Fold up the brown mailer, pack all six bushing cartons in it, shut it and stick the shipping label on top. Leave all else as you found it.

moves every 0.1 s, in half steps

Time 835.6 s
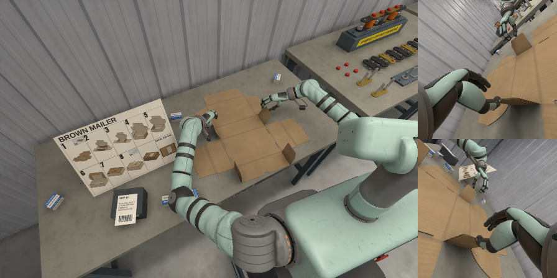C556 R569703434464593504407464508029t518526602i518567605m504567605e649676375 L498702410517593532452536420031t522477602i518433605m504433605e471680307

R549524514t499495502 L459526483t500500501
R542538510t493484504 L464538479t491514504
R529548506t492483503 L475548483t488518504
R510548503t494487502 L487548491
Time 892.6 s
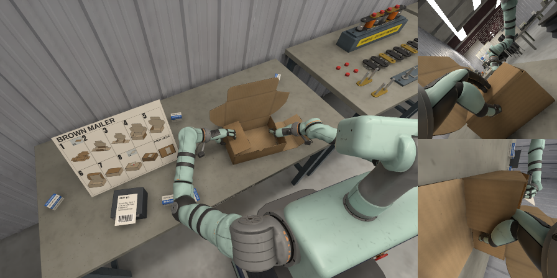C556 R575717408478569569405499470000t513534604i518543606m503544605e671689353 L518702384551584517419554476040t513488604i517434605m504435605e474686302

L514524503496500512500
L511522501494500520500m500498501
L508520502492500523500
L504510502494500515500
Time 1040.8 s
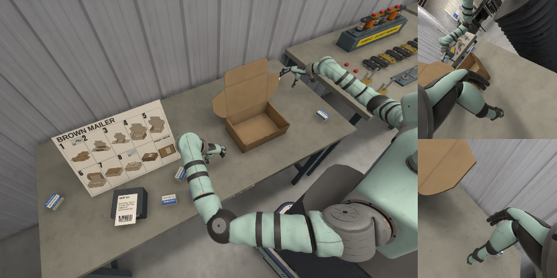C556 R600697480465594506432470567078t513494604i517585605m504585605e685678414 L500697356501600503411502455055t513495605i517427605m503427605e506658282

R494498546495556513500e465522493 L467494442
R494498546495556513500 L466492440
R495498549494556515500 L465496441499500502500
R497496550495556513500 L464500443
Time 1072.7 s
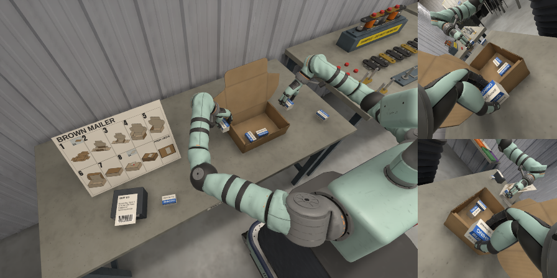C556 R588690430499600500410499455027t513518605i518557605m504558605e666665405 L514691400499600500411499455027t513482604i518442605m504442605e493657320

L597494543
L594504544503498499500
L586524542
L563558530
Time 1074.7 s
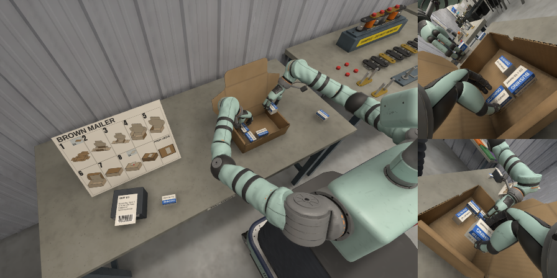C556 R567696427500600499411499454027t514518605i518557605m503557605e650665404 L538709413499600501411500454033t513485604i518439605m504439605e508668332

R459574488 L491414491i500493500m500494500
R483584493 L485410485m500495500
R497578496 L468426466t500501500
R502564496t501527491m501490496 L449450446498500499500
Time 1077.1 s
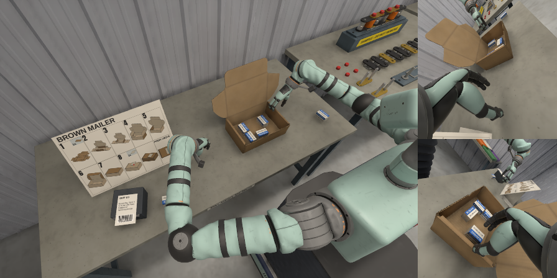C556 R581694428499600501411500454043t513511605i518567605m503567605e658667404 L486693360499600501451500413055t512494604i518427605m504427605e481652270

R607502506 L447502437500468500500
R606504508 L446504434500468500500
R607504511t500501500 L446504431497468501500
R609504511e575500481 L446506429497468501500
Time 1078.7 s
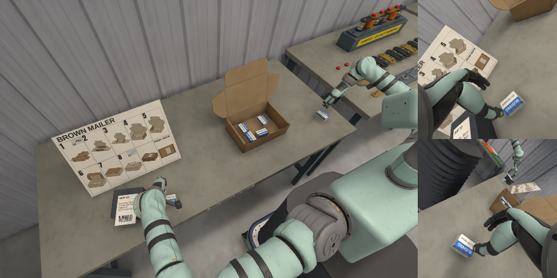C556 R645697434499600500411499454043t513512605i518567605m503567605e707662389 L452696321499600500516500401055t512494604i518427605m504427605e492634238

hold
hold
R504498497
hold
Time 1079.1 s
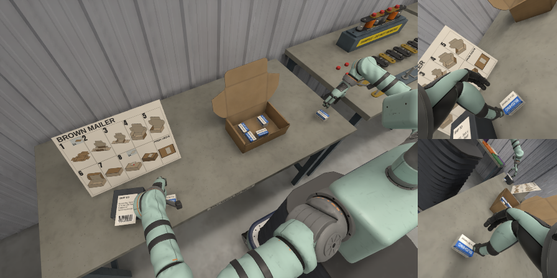C556 R645697434499600500411500454043t513512605i518567605m503567605e707662389 L452696321499600500516500401055t512494604i518427605m504427605e492634237

R501498498
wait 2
R501520503500496500500t500494500i500505500m500506501 L505520498
R501546507500492500500i500506500 L510546498
R499558506500490500500m500506500 L509556500
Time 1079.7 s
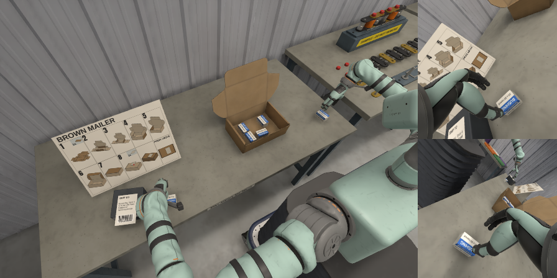C556 R645702434499600500413499451050t513508605i518570605m503571606e705665389 L453702321499600500516500401055t512494604i518427605m504427605e491636238

R500562504502490501500 L507560499500502500500
R502558501503494499500 L505556498
R505552498501496498500 L504546497500500500500
R505542498e485530494 L504538497
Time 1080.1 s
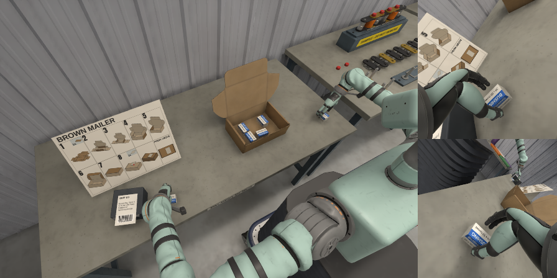C556 R645716435500600500415500447055t513506605i518573605m503573605e701672389 L453715321499600499516499401055t512494604i518427605m504427605e491644239

R503532499 L503530499
R500516500 L500514500
hold
hold
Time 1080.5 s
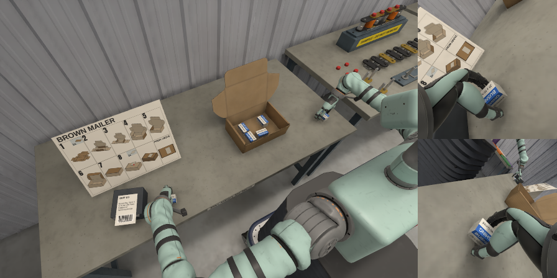C556 R645721435500600500416500446055t513506605i518573605m503574605e699675388 L453719321499600499516500401055t512494604i518427605m504427605e491648240

hold
hold
hold
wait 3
Le503516499
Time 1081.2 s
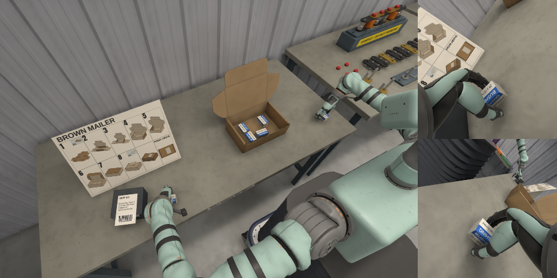C556 R645720435500600500416500446055t513506605i518573605m503574605e699675388 L453719321499600499516500401055t512494604i518427605m504427605e491647240

R502498501t500501500i500499500m500499500 Lt500498500i500502500m500501500e510536494
Rt500506500i500494500m500493500 L498498499t500493500i500507500m500507500
R501498498t500512500i500488500m500488500 Lt500488500i500513500m500512500
Ri500488500m500488500 Lt500488500i500512500m500512500
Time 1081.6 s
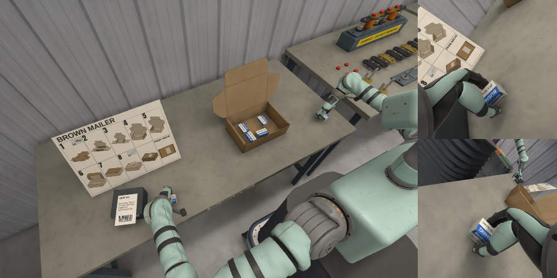C556 R645721436500600500416500446045t513510605i518568605m503568605e699675388 L453719321499600499516500401044t512489605i518433605m504433605e492652239

R501498498t500511500i500488500m500488500 Lt500489500i500512500m500512500
Rt500510500i500492500m500489500 Lt500490500i500505500m500510500
Rt500502499i500498499m500500499 Lt500500499i500501500m500501500
Rt501512496i500493497m500498498 Lt501489497i499507498m500502498
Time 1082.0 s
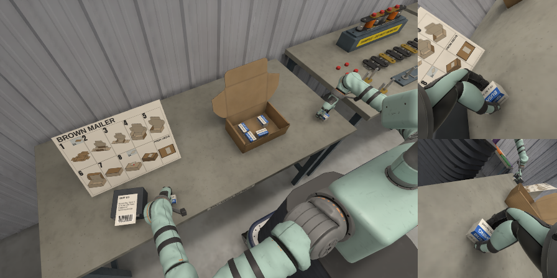C556 R645721436500600500416500446030t513517605i518559606m503560606e699675388 L453719321499600500516500401030t512483605i518440606m504440606e492652239

Rt502522493i499487496m500495497 L501498498t502479494i499513496m500505497
Rt502525491i499484495m500493497 Lt503474492i499517495m500508497
Rt502525492i499482495m501491497
Rt502525492m501490497 L501496498t503474491i500518494m500510497
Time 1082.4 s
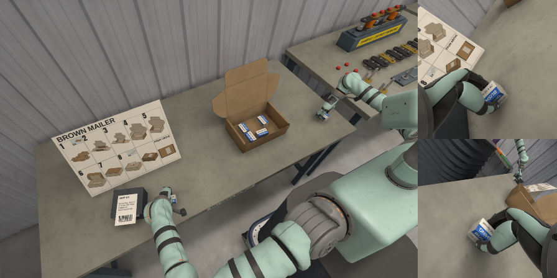C556 R645721436500600500416500446027t513520604i517559605m503560605e699675388 L453719321499600499516500401027t513481604i517441605m504441605e492652239

hold
L499496497t502474491
hold
R503490499 L501480498
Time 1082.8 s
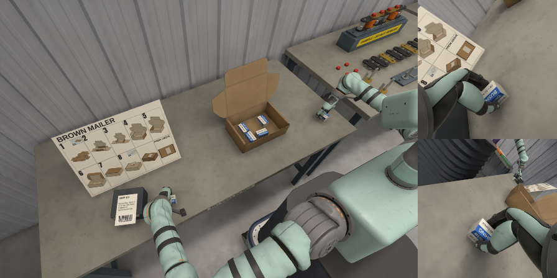C556 R645721436500600500416500446027t513519604i517559605m504559605e699675388 L453719321499600499516500401027t513481604i519441605m503441605e492652239

R503480499 L503458499
R503474499 L508438502
R503472499 L513424505
R500466500 L533428524500498500500
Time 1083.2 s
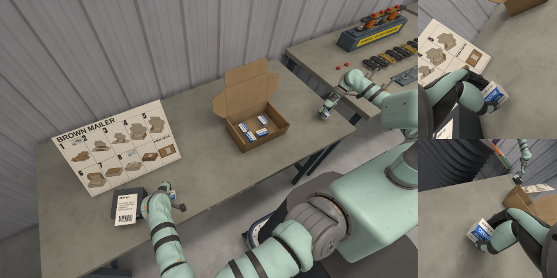C556 R645716436500600500416500446027t513519604i517559605m504559605e700673388 L455706322499600500516500401027t512481604i519441605m503441605e492643238

R496462498 L552444547500494500500
R496460498 L563462562500494500500
R496460498 L570478570500494500500e479446554
R486462497 L572488569501494498500e479482550
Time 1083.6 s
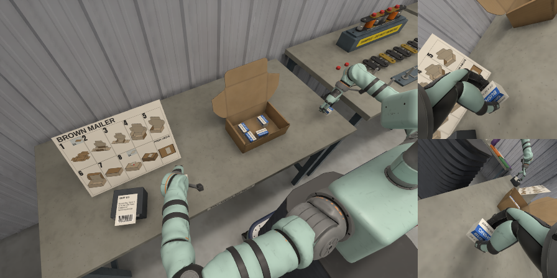C556 R644708436500600500415500447027t513519604i517559605m504559605e702669390 L469699337499600499521499402027t512481604i519442605m503441605e488629246

R472466497499502502500 L574488570501494498500e478538538
R463466497 L574488570502492501500
R460470495500502500500 L575488573502492501500
R458474494 L574488574501494498500
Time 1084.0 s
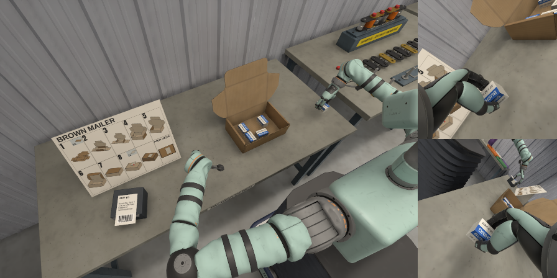C556 R636701435500600500415500448027t513519604i517559605m504559605e699666393 L485698353499600499527499404027t512481604i519442605m503441605e484642256

R457478496 L577488574503494499500
R455484495502502501500 L578486572502494501500
R454488494 L578486572500494500500
R454488494499502502500 L578486572501494498500
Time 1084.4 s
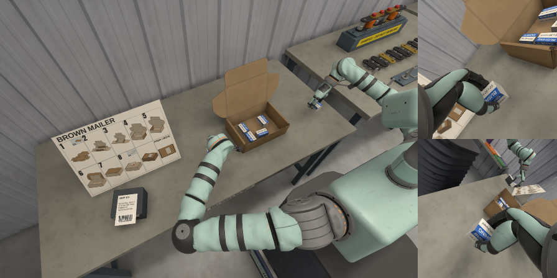C556 R625699434500600500414500449027t513519604i517558605m504559605e693666396 L502696370499600499531499405027t512481604i519442605m503441605e482656275

R454484494499504502500 L574488570503494499500
R454484494 L574490570502494501500
R455484495 L577490569500494500500
R453486496500502500500 L577486569500494500500
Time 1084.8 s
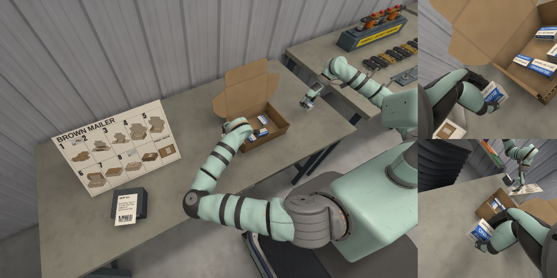C556 R614696434500600500413500450027t513519604i517558605m504559605e686666399 L518695386499600498536499407027t512481604i519442605m503441605e487664299

R451484495 L572482569503492499500
R452484493502502501500e460506513 L572482569503492499500
R450486492502502501500 L575486568502494501500t504474491
R453486491499502502500 L577486569500494500500
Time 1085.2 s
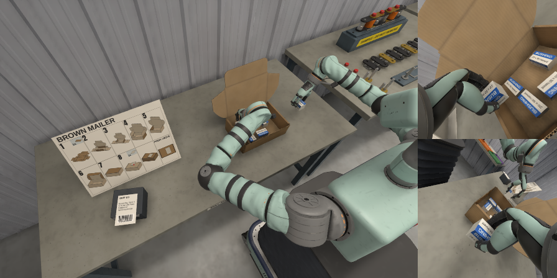C556 R603694433500600500413500451027t513519604i517558605m504559605e678666402 L535692403499600499541499409027t512481604i519442605m503441605e497665322

R457484491 L579484570501494498500
R461486493502502501500 L574500566503494499500
R464488495 L563524557503494499500
R467488494500502500500 L541556539503496499500
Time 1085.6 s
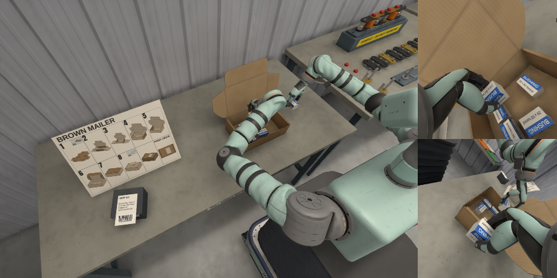C556 R595692432500600500412500452027t513519604i517558605m504559605e671666404 L550696417499600499545499411027t513481604i519442605m503441605e513664338

R467488494 L517586515
R471490492 L504590502
R477488492502502501500 L502578496
R480490494 L502558496
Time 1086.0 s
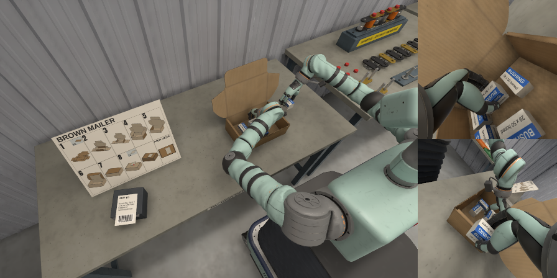C556 R589691431500600500411500454027t513519604i517558605m504559605e666665405 L552714419499600499546500411027t513481604i519442605m503441605e519672337

R482494495 L500542496
R488494496 L497526496
hold
hold
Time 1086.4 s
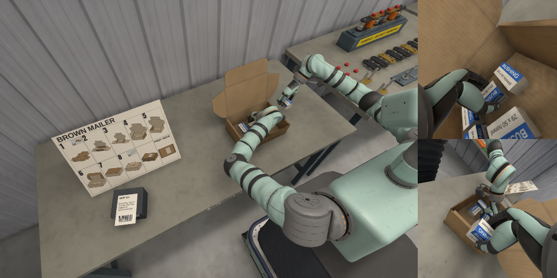C556 R587691431500600500411500454027t513519604i517558605m504559605e664664405 L552719419499600500546500411027t513481604i519442605m503441605e520674336

hold
L497500496
hold
hold
R497496496
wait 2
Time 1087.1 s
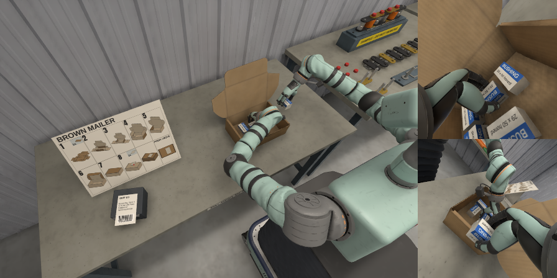C556 R586691431500600500411500454027t513519604i517558605m504559605e664665405 L552719419499600500546500411027t513481604i519442605m503441605e520674336

L497502496t501476492i498516495m501509497
Rm499492498 Lt500489498i499507499m500504499
L496500498t500501500i501500500m499500500
Li501499500m500499500
Lt500501500i501498500m500498500
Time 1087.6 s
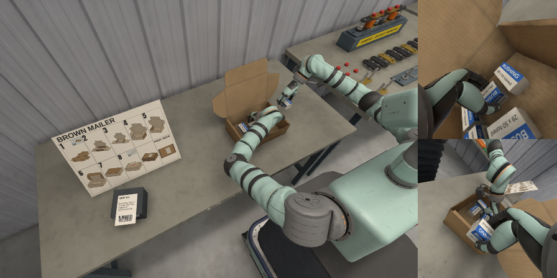C556 R586691431500600500411500454027t513519604i517559605m502559605e664665405 L552719419499600499546500411031t513484605i519441605m503440605e520674336

Lt500501500i500497500m500497500
Lt500503500i500496500m500496500
R500494496 Lt500506499i499494500m500494500
Lt500506500m500495500
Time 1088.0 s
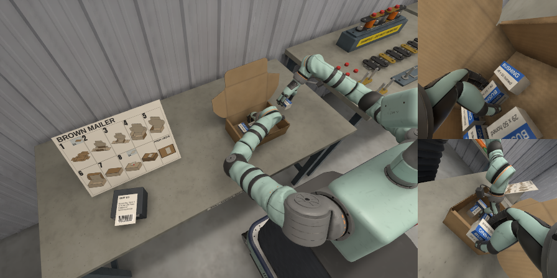C556 R586691431500600500411500454027t513519604i517559605m502559605e664665405 L552719419499600499546500411040t513488604i519436605m503435605e520675336

Lt500503500
Lt499500500
R483490493 L499480497t500498500
R459482488 L500458500i500499500
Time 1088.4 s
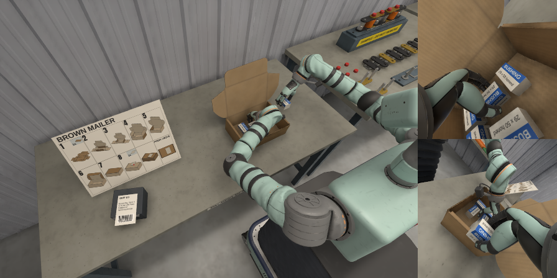C556 R584690430500600500411500454027t513519604i517559605m502559605e663664405 L552716419499600499546500411043t513489604i518434605m503433605e519674336

R439476484 L500438500
R424472481 L501424498e492468516
R424492481 L493412492e485462512
R430524482 L481406484e477462506
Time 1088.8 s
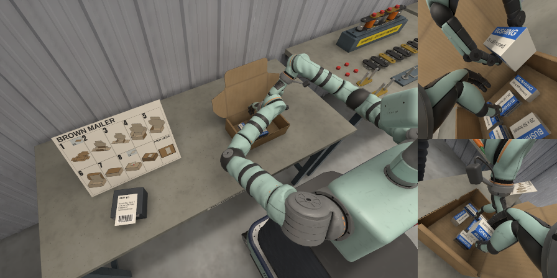C556 R568688427500600500411500453027t513519604i517559605m502559605e650661406 L551699419499600500546500411043t513488604i518433605m503433605e517668339

R455554488 L459422470
R485572494t501525491m501492497 L438452454
R499570497 L423474444
R504560497 L416490436
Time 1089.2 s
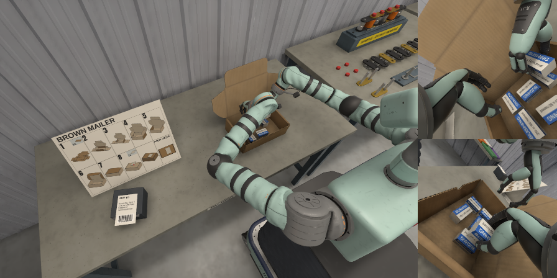C556 R564704426500600500411500454027t512519604i517559605m503559605e644668402 L536690409499600500546501411043t513488604i518433605m503433605e505664331

R503546495 L414494435
R504534493 L418492437
R503520495 L427494444
L439496453
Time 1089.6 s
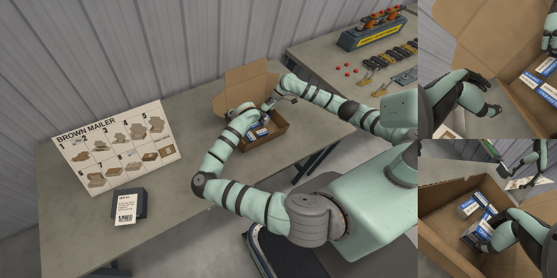C556 R564711426500600500411500454027t512519604i517559605m503559605e644672400 L519689396499600500546500411043t513488604i518433605m503433605e492664315

L462498469
L487498486
hold
hold
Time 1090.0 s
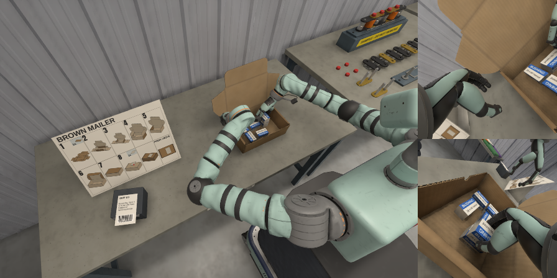C556 R564711426500600500411500454027t512519604i517559605m503559605e644672400 L516689393499600500546500411043t513488604i518433605m503433605e490663309

hold
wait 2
R505494498
hold
hold
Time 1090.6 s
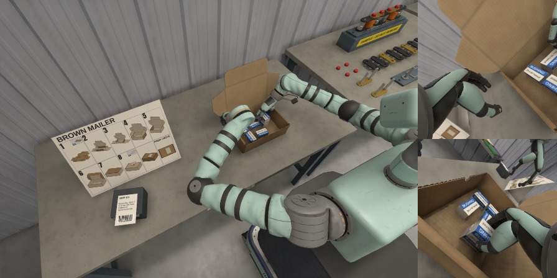C556 R564711426500600500411500454027t512519604i517559605m503559605e645672400 L516689393499600499546500411043t513488604i518433605m503433605e490663309

R501496498t502523493i500484495 L496492495502496492500t500499500i500501500m500501500
R498498499t501511498i500493498m500496499 L490488493504492484500t500495500i500505500m500505500
Rt500499500i500501500m500501500 L488486494505492482500
R501492498 L488486494505492482500t500495500i500505500m500505500
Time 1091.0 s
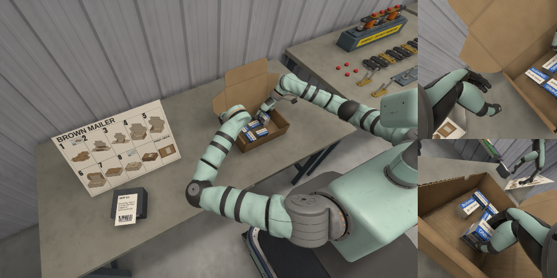C556 R564711426500600500411500454029t512518604i517559605m503560605e644672400 L514688393509600502549497413036t513485604i518436605m503437605e488663307

R503472499t500499500i500502500m500502500 L488484494507492483500t500492499i499505499
R501448498t500499500i500502500m500502500 L488484496507492481500t500499500i500501500m500501500
R502428496t500497500i500504500m500504500 L487486500506492480500t500495500i500504500m500502500
R502412496500502500500t500494500i500506500m500506500 L484488501505490482500t500502500i500499500m501500500
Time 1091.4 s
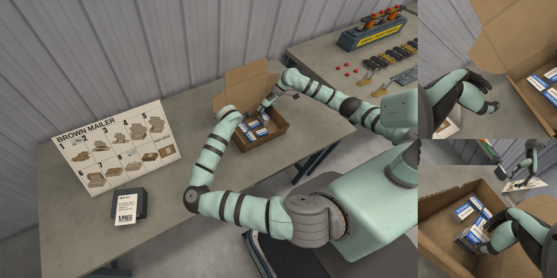C556 R564701426500600501411500454034t512516604i517562605m503562605e645668402 L511685393523597507554494416029t513481604i518440605m503439605e487662302

R499402502497506501500t500495500 L481488502505490482500i500499500m500499500
R496396507492512503500 L482490504507492483500m500499500
R491394513487522502500 L484490510507492483500
R485394519482532504500 L481488515505492482500
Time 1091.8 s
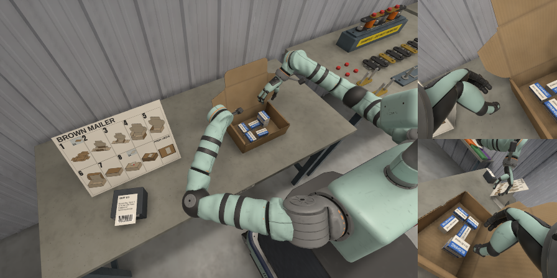C556 R562679428498600495407497463043t512511604i517567605m503567605e644656406 L507683394535593513559489420031t513482604i518439605m503439605e486663300

R484396523478538507500 L478488520506492485500
R486398527478544507500t501500500 L476486521506492485500
R483398527478546507500 L476486521506494485500
R481400528476546508500 L476488524505494487500
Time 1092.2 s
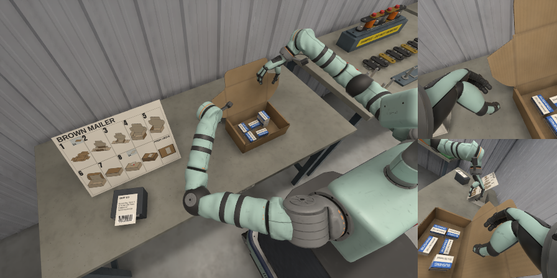C556 R558657433490598480401489496043t513511604i517567605m503567605e642643408 L502681399546587519561484422031t513482604i518439605m503439605e487663302

R478410529476548508500 L480490526505494487500
R478424529476548508500 L481492524504494488500
R478444529476550508500 L479492523506494489500
R478466529476550508500 L480490526506494489500
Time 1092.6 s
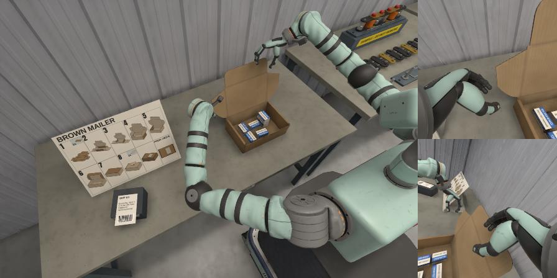C556 R552640440475591468407487535043t513511604i517567605m503567605e639633408 L497680405554581523563480425031t513482604i518439605m503439605e488663306

R479480527478550509500 L482490522503494490500
R479490527478550509500 L484492519502494492500
R480498526476552508500 L486492518504496493500
R478504525476552508500 L486492513504496493500
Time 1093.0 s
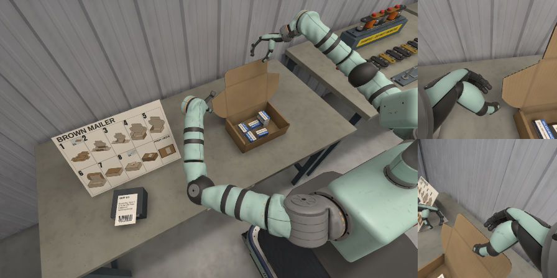C556 R546637446457583464428493569043t513511604i517567605m503567605e638632408 L492678410559577527564477426031t513482604i518439605m503439605e490663310

R476506524476550508500 L487494511504496493500
R479506523476546508500 L489494512503496495500
R489504512487528504500 L495494506
R499500502497510501500
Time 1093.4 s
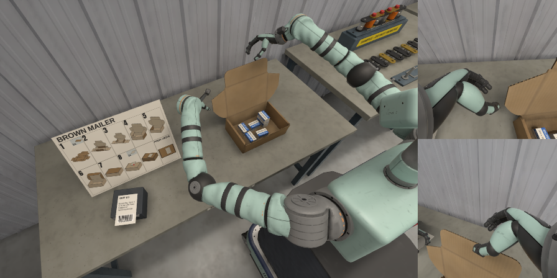C556 R541638451442575467453503588043t513511604i517567605m503567605e636631407 L490678413561574529564476428031t513482604i518439605m503439605e491662312

hold
hold
hold
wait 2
R504500497
